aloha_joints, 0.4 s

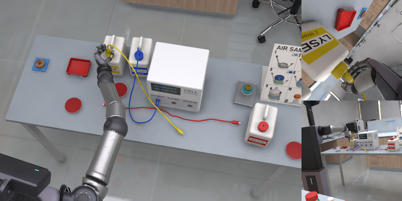R joints 92 25 51 52 -28 20 -115, 788 -196 1034, 85 -49 -21, 49 87 -4, 27, tips 13 19 104, 18 59 105, 3 59 105, -11 59 102. Torso joints 845. Base. Camera -174 -448 2538, 42 4 -91, -3 -100 -6
[1.612, 0.435, 0.886, 0.900, -0.490, 0.345, -2.005, 0.33, 0.013, 0.019, 0.104, 0.018, 0.059, 0.105, 0.003, 0.059, 0.105, -0.011, 0.059, 0.102, 0.845, 0.000, 0.000, 0.000]

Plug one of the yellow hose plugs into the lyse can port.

[1.634, 0.455, 0.871, 0.943, -0.472, 0.360, -2.019, 0.34, 0.013, 0.019, 0.104, 0.018, 0.059, 0.105, 0.003, 0.059, 0.105, -0.010, 0.059, 0.102, 0.845, 0.000, 0.000, 0.000]
